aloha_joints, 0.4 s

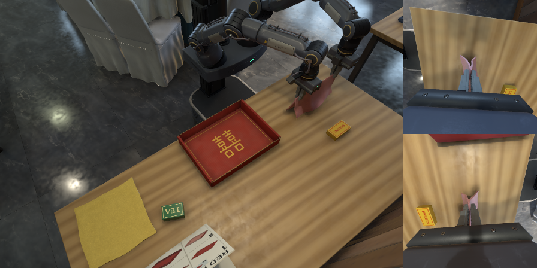R joints -15 56 4 43 -22 88 -70, 625 -90 896, 0 0 -100, -100 1 0, 5. L joints -7 54 18 45 -34 89 -69, 627 125 896, 0 0 -100, 100 0 0, 5. Torso joints 378. Base. Camera 1004 -777 1706, -49 26 -83, 57 82 -8
[-0.118, 0.948, 0.322, 0.792, -0.592, 1.552, -1.196, 0.05, -0.266, 0.973, 0.074, 0.754, -0.390, 1.528, -1.216, 0.05, 0.378, 0.000, 0.000, 0.000]

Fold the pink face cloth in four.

[-0.141, 0.972, 0.317, 0.690, -0.594, 1.621, -1.224, 0.05, -0.278, 1.003, 0.073, 0.643, -0.391, 1.607, -1.238, 0.05, 0.378, 0.000, 0.000, 0.000]
